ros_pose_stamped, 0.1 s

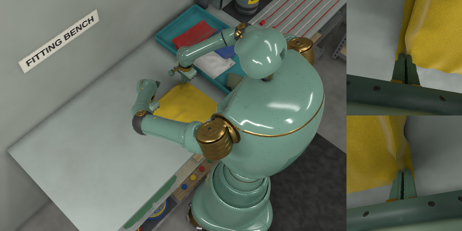R 539 -131 776, 1 0 -100, 100 -1 1, 2. L 542 124 780, 2 -1 -100, -100 1 -2, 2. Base. Camera -161 704 2330, 34 -36 -87, -72 -69 1
right_pose: {position: {x: 0.5392, y: -0.1307, z: 0.7763}, orientation: {x: 0.709, y: 0.705, z: 0.005, w: 0.003}}
right_gripper: {position: 0.0023}
left_pose: {position: {x: 0.5420, y: 0.1243, z: 0.7804}, orientation: {x: -0.703, y: 0.711, z: -0.008, w: 0.003}}
left_gripper: {position: 0.0021}
base: {forward: 0.0000, left: 0.0000, turn_left: 0.000}

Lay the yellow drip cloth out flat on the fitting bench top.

right_pose: {position: {x: 0.5393, y: -0.1304, z: 0.7758}, orientation: {x: 0.711, y: 0.704, z: 0.001, w: -0.003}}
right_gripper: {position: 0.0047}
left_pose: {position: {x: 0.5428, y: 0.1250, z: 0.7792}, orientation: {x: -0.704, y: 0.710, z: -0.002, w: -0.002}}
left_gripper: {position: 0.0037}
base: {forward: 0.0000, left: 0.0001, turn_left: 0.000}
